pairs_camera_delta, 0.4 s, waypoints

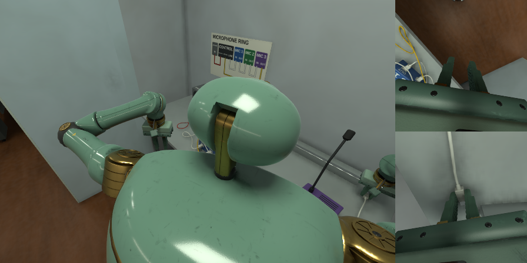R 720 268 758, 14 71 69, -74 -39 55, 15. L -156 64 767, 2 80 60, -99 -6 12, 27. Base. Camera 1507, -2 -80 -60

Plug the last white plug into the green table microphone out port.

R: position x=-71 y=-37 z=-87 rotation rx=+0.1 ry=+1.8 rz=+1.6 grip=-7 | L: position x=+0 y=+0 z=-1 rotation rx=+0.1 ry=+0.0 rz=+0.0 | base forward=+0 left=+0 turn_left=+0.0
